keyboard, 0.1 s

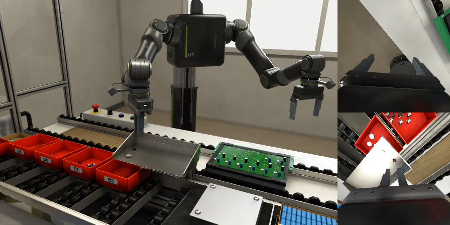R -101 354 846, -4 100 -2, -41 0 91, 20. L 555 365 1044, 0 100 0, -95 0 -31, 110. Camera 526, 0 32 95, 100 0 0

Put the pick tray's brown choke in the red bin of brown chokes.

R> a3 f11 k1 j2 z3
